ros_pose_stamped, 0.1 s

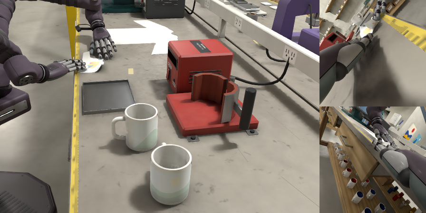R 233 331 816, -14 43 -89, -7 89 44, 32, tips 61 118 83, 27 159 110, 4 170 116, -19 162 111, -41 136 96. L 206 609 830, 34 -6 -94, -67 68 -29, 33, tips 61 -118 82, 28 -161 108, 4 -171 116, -18 -161 111, -41 -136 96. Camera 1119 -381 1366, -45 74 -50, 84 54 3
right_pose: {position: {x: 0.2326, y: 0.3306, z: 0.8163}, orientation: {x: 0.051, y: -0.971, z: -0.224, w: 0.061}}
right_gripper: {position: 0.0317}
right_thumb: {thumb_x: 0.0612, thumb_y: 0.1181, thumb_z: 0.0829}
right_index: {index_x: 0.0270, index_y: 0.1593, index_z: 0.1100}
right_middle: {middle_x: 0.0038, middle_y: 0.1703, middle_z: 0.1158}
right_ring: {ring_x: -0.0186, ring_y: 0.1615, ring_z: 0.1107}
right_little: {little_x: -0.0413, little_y: 0.1361, little_z: 0.0959}
left_pose: {position: {x: 0.2057, y: 0.6086, z: 0.8301}, orientation: {x: -0.388, y: 0.904, z: -0.098, w: 0.148}}
left_gripper: {position: 0.0325}
left_thumb: {thumb_x: 0.0614, thumb_y: -0.1184, thumb_z: 0.0823}
left_index: {index_x: 0.0280, index_y: -0.1607, index_z: 0.1082}
left_middle: {middle_x: 0.0038, middle_y: -0.1710, middle_z: 0.1158}
left_ring: {ring_x: -0.0182, ring_y: -0.1613, ring_z: 0.1107}
left_little: {little_x: -0.0415, little_y: -0.1360, little_z: 0.0960}

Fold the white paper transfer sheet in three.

right_pose: {position: {x: 0.2311, y: 0.3282, z: 0.8092}, orientation: {x: 0.048, y: -0.975, z: -0.205, w: 0.072}}
right_gripper: {position: 0.0321}
right_index: {index_x: 0.0269, index_y: 0.1588, index_z: 0.1103}
right_middle: {middle_x: 0.0037, middle_y: 0.1702, middle_z: 0.1159}
right_ring: {ring_x: -0.0196, ring_y: 0.1505, ring_z: 0.1209}
right_little: {little_x: -0.0413, little_y: 0.1326, little_z: 0.0999}
left_pose: {position: {x: 0.2128, y: 0.6124, z: 0.8281}, orientation: {x: -0.389, y: 0.905, z: -0.091, w: 0.147}}
left_gripper: {position: 0.0301}
left_thumb: {thumb_x: 0.0620, thumb_y: -0.1179, thumb_z: 0.0827}
left_index: {index_x: 0.0279, index_y: -0.1558, index_z: 0.1143}
left_middle: {middle_x: 0.0037, middle_y: -0.1709, middle_z: 0.1160}
left_ring: {ring_x: -0.0181, ring_y: -0.1615, ring_z: 0.1106}
left_little: {little_x: -0.0415, little_y: -0.1368, little_z: 0.0952}
